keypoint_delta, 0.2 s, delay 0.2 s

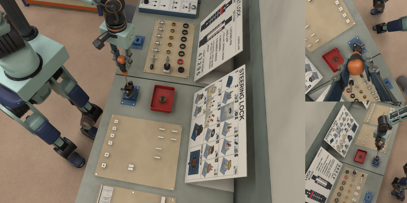R -111 695 555, 0 100 1, -90 -1 43, 31. Base. Camera 1768, 0 87 49, 100 0 0

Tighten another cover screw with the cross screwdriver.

R499513486495499530506499465 B500500500
